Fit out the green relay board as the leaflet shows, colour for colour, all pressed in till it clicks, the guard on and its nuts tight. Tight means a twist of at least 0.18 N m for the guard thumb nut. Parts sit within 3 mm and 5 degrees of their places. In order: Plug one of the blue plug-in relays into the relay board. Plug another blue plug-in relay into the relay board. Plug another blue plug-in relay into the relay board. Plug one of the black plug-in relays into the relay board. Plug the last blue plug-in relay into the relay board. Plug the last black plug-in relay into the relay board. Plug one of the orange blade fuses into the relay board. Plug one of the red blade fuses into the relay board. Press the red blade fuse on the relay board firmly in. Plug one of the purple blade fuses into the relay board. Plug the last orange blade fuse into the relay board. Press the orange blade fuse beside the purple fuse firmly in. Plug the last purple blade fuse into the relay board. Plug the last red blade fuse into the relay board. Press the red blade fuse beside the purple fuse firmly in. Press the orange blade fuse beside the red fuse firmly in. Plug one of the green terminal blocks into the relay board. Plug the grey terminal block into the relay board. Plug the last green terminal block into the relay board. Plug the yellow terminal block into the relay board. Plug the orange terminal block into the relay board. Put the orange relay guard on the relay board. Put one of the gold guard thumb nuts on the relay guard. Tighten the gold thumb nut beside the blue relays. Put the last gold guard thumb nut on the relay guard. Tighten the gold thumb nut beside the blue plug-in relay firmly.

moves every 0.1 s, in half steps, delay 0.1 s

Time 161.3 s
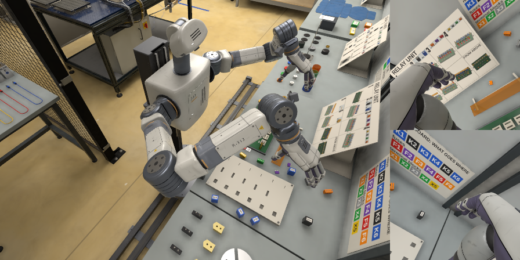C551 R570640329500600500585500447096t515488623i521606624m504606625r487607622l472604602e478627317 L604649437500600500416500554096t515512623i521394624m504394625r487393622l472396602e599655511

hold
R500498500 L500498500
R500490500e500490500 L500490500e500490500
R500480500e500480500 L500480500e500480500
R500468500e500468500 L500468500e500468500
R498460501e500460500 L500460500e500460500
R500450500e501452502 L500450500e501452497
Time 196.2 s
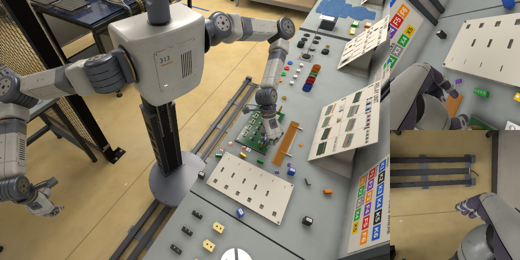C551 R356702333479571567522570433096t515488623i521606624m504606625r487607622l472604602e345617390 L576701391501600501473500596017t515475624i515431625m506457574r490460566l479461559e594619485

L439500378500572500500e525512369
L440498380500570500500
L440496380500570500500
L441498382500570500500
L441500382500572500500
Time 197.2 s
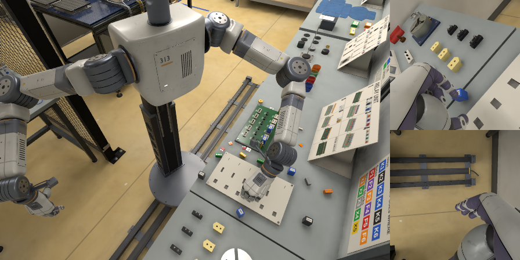C551 R356702333479571567522570433096t515488623i521606624m504606625r487607622l472604602e345617390 L547703332500600500580500560017t515475624i515431625m506457574r490460566l479461559e588626417

L475548455499528498500
L488538479499514498500
L499520494
hold
hold
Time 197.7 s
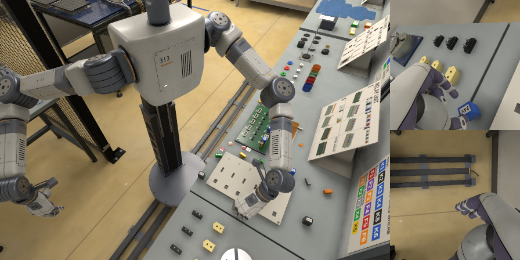C551 R356702333479571567522570433096t515488623i521606624m504606625r487607622l472604602e345617390 L540711321500600500592500540017t515475624i515431625m506457574r490460566l479461559e573634402

hold
hold
L503502501t500503500i500497500
L506506503
L506518503
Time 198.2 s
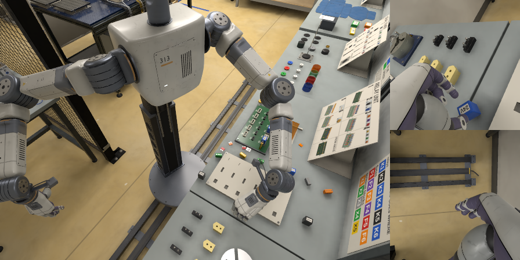C551 R356702333479571567522570433096t515488623i521606624m504606625r487607622l472604602e345617390 L541711321500600500592500540017t515476624i515430625m506457574r490460566l479461559e574634403

L504526503
L498532501
L497530499
L499522498
L500512500
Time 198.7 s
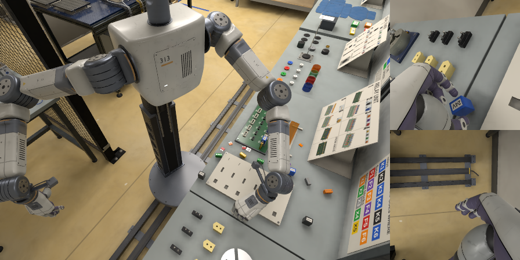C551 R356702333479571567522570432096t515488623i521606624m504606625r487607622l472604602e345617390 L542717321500600500592500540021t515478624i515428625m506457574r490460566l479461559e571638402

hold
L500502500
hold
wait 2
Lt500495500i500504500
hold
